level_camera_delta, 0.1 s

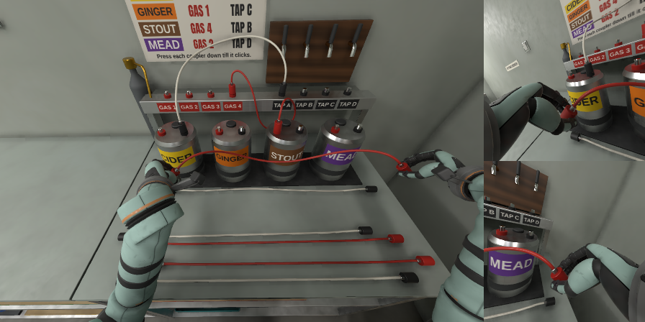R 404 337 302, -26 82 52, 62 -27 74, 17, tips 13 22 104, 18 51 106, 4 53 105. L -184 352 303, 11 81 58, 73 33 -60, 17, tips 13 -25 104, 18 -54 105, 3 -55 105. Base. Head 0 32. Camera 531, -1 71 70, 100 2 0

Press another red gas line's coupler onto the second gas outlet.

R497485507506506508485t502517494i499487496m500495498 L507489505506493494485t501485495i499511497m500506498 B500500500
